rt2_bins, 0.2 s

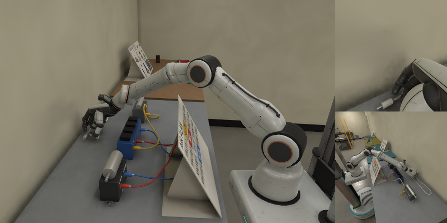R 803 -420 885, 41 32 -85, 62 -79 0, 22, tips 24 36 155, 24 97 157, 9 61 105, -14 57 94, -30 56 85. Base. Camera 479 699 1509, -5 -91 -41, -100 4 3

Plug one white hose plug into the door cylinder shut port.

0 129 128 127 128 128 128 215 128 128 128 128 128 128 128 128 128 128 128 128 128 128 128 128 128 128
